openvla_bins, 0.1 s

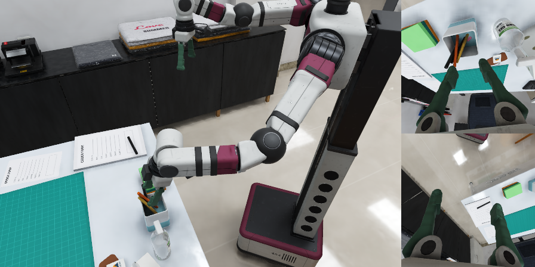R -55 -282 1059, 1 76 65, -33 61 -72, 100. L -147 176 814, -34 70 63, 35 71 -61, 45. Camera 843, 0 -76 -65

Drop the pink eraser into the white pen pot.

128 128 128 128 128 128 255 129 121 122 128 128 128 205
